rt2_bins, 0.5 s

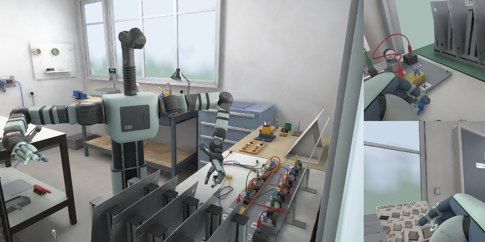R 446 -389 318, 56 72 -41, 81 -37 46, 17, tips 12 19 104, 13 60 105, 6 36 62, -8 34 55. L 449 237 88, 17 -67 -73, -98 -21 -3, 16, tips 12 -19 105, 13 -60 105, 5 -36 62, -8 -34 55. Base. Camera 1314 -287 632, -88 40 -25, 41 91 -1

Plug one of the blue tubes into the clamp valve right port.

0 128 128 128 128 128 128 202 128 128 128 128 128 128 128 128 128 128 128 128 130 125 94 128 128 126 204 128 128 128 128 128 128 128 128 128 128 128 128 128 128 128
